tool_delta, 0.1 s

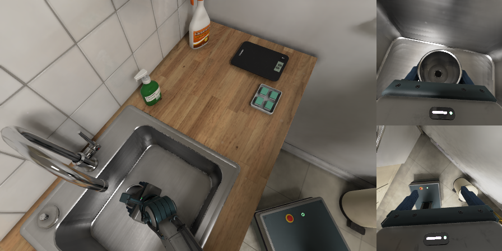R 798 583 306, 0 100 0, 97 0 23, 110. L -215 692 51, -59 77 26, 41 0 91, 79. Camera 1524, -3 90 44, 100 3 0

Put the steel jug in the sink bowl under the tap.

R500500500500500500500 L496501505500500500490
